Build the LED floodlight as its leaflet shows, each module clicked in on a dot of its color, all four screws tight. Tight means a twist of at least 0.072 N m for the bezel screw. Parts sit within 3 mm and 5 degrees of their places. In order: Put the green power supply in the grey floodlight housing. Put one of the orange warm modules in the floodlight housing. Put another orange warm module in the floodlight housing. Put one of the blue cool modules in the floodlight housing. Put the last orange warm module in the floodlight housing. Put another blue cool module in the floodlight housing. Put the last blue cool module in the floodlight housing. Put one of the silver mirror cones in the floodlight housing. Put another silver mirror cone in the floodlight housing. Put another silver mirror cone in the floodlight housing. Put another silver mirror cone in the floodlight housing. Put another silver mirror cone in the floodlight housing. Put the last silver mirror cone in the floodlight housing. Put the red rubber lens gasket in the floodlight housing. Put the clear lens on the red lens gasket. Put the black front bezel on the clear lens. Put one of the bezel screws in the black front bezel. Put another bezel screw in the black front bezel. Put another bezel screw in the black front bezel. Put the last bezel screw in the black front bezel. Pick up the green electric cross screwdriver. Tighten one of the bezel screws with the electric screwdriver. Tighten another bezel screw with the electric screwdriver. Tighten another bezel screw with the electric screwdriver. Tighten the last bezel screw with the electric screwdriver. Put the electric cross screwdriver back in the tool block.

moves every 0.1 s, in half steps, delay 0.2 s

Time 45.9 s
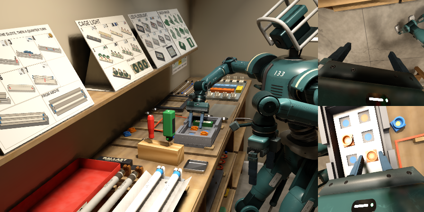C517 R544660676482585451406499534041e604596757 L570627486500600500563500578110e642593493

R500492500501500498500
R502484501
R500474500
R496460499502500501500
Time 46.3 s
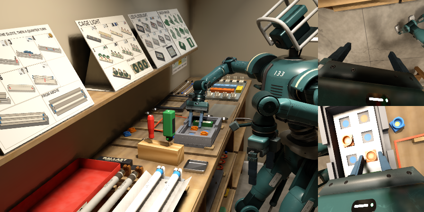C517 R544659676482585451406500534041e604596757 L570627486500600500563500578110e642593493

R486442498501502502500
R461442497504510507500
R414468494509528519500
R379496492510540524511
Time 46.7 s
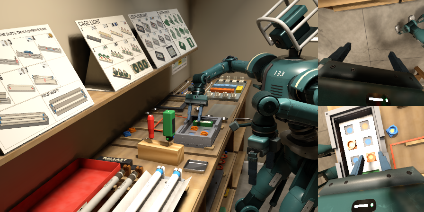C517 R541648676480586452407498535041e604595757 L570627486500600500563500578110e642593493

R368510494505540520500
R369518499500534513500e429532456
R368524501498530508500e429528450
R370524501496530505500e431526444
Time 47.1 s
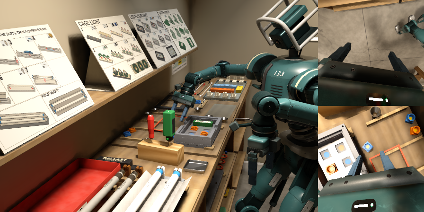C517 R516648674457583465420483558052e592600751 L570627486500600500563500578110e642593493

R373526506496528501500
R377524507493526496500
R383520507490526491500
R391518508491524489500
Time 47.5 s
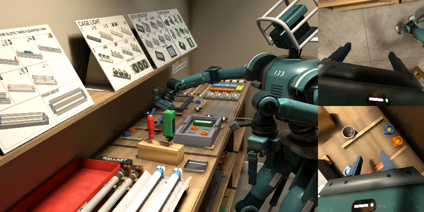C517 R488653674450582472435485574052e576606739 L570627486500600500563500578110e642593493

R402516509491520489500
R414516508493518489500
R436514506496514493500
R457514504497508497500
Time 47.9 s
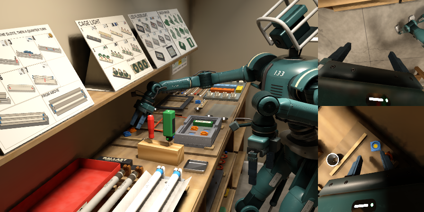C517 R465656676453585474447496585052e562608721 L570627486500600500563500578110e642593493

R476510503498504499500
hold
hold
hold
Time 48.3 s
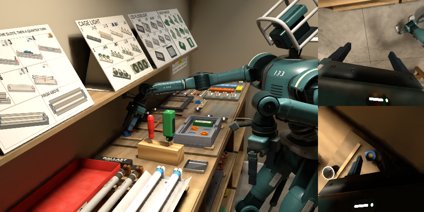C517 R457658676455585475451500587052e556607706 L570627486500600500563500578110e642593493

hold
R501512496501500498500
R500522492
R500528492
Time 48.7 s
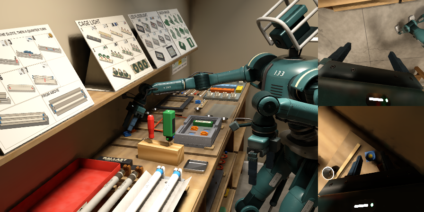C517 R457659676454585475452500588052e556607706 L570627486500600500563500578110e642593493

R501526498500500500460
R500514500500500500460
R498504499500500500460
R500500500500500500460
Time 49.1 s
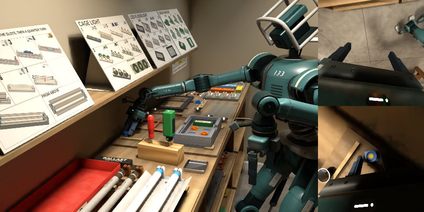C517 R457664675455586475452500587045e556609703 L570627486500600500563500578110e642593493

hold
R499500502
R500498500
R500482500
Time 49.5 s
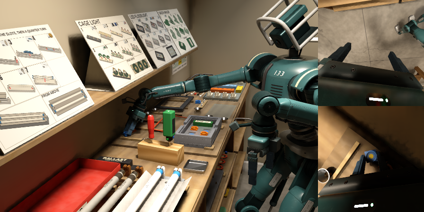C517 R457664675455586475452500587033e556609703 L570627486500600500563500578110e642593493

R504468499
R523462492501496502500
R544464484503494505500
R563474479504490507500
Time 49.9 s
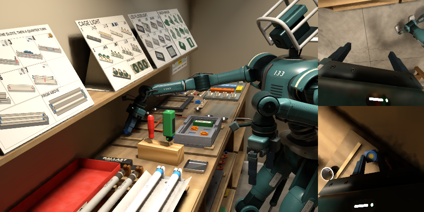C517 R458660675455586475451500587033e556608705 L570627486500600500563500578110e642593493

R581484472506488508500
R597494468508486509500
R609496463507484511500
R616494459507482511500
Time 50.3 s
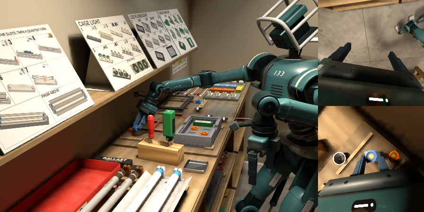C517 R474655670451584476445493583033e563608722 L570627486500600500563500578110e642593493

R614484459503480503500
R607476461498478491500
R591468468486476469500
R572462473478476448500
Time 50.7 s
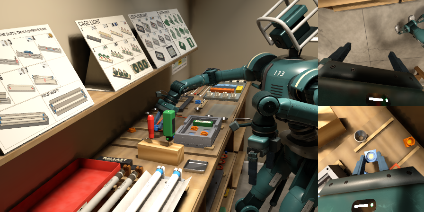C517 R498652662451582472435487575033e573608735 L570627486500600500563500578110e642593493

R564456475473476438500
R564454473472476440500
R569460470478474460500
R579472465489474486500
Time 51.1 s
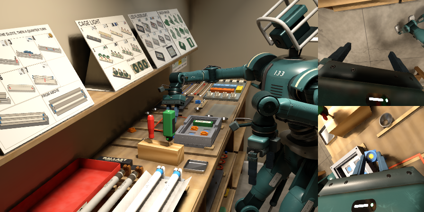C517 R515644656490588453425524562033e573605736 L570627486500600500563500578110e642593493

R591496460501474519500e524496526
R597516455507474546500e530492532
R590528458509476553500
R573532465507480546500
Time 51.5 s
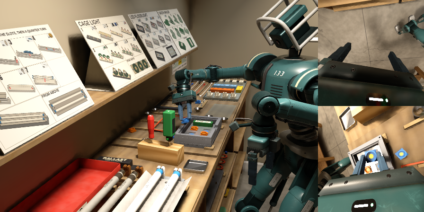C517 R533640649500586449415526545033e574604738 L570627486500600500563500578110e642593493

R547544476505488526500
R524556488502494509500
R509554497
R502544499
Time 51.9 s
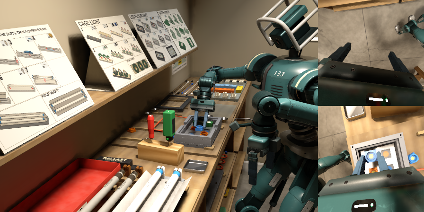C517 R547649642481586452406499535033e579606741 L571627486500600500563500578110e642593493

R500524500
R500508500
hold
R500500500
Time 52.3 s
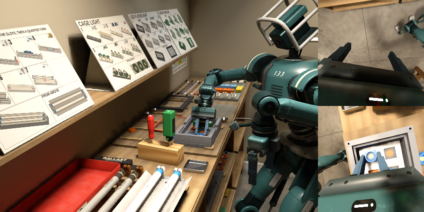C517 R547656642482585451406499534033e580610741 L570627486500600500563500578110e642593493

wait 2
R504504499
R508510500
R506512502
R502512501
R500512500
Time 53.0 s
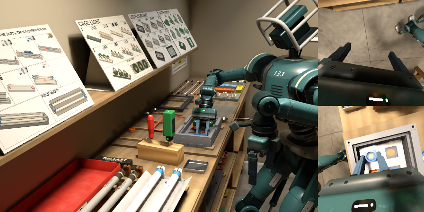C517 R548658642482586451406500534033e580610741 L570627486500600500563500578110e642593493

R500512500
R500508500
hold
hold
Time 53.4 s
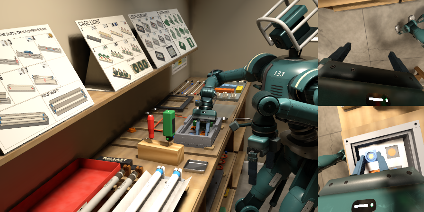C517 R548660642482585451406499534033e580611741 L570627486500600500563500578110e642593493

R500500500500500500500
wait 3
R500500500500500500514
R500500500500500500508
hold
hold
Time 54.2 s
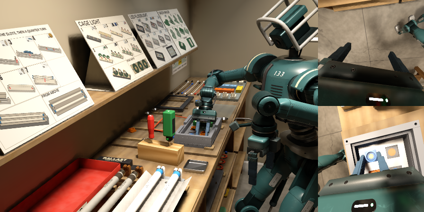C517 R548660642482585451406500534038e580611741 L570627486500600500563500578110e642593493

R500498500
R502492499
R502482499
R502474501
R494464505
